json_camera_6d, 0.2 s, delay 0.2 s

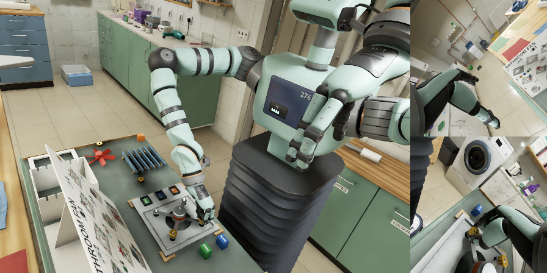R -8 243 794, -14 85 51, 58 49 -65, 6, tips 12 26 104, 17 53 105, 6 37 54. L 132 8 307, -14 85 51, 75 -24 62, 81, tips 13 10 103, 18 -89 104, 3 -90 105. Base. Camera 1512, 14 -85 -51
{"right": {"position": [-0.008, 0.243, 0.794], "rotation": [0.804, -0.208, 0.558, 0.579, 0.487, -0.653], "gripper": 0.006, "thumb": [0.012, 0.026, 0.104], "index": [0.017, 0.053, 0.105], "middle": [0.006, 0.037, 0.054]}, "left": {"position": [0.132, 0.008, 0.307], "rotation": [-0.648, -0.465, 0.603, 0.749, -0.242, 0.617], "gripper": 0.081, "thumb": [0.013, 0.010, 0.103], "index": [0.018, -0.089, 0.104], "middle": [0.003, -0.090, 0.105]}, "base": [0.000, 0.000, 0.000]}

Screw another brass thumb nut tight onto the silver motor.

{"right": {"position": [-0.011, 0.241, 0.796], "rotation": [0.971, 0.016, 0.240, 0.196, 0.530, -0.825], "gripper": 0.000, "thumb": [0.019, 0.057, 0.088], "index": [0.020, 0.020, 0.086], "middle": [0.006, 0.038, 0.053]}, "left": {"position": [0.131, 0.006, 0.309], "rotation": [-0.648, -0.464, 0.604, 0.749, -0.242, 0.617], "gripper": 0.081, "thumb": [0.013, 0.010, 0.103], "index": [0.018, -0.089, 0.104], "middle": [0.003, -0.090, 0.105]}, "base": [0.000, 0.000, 0.000]}
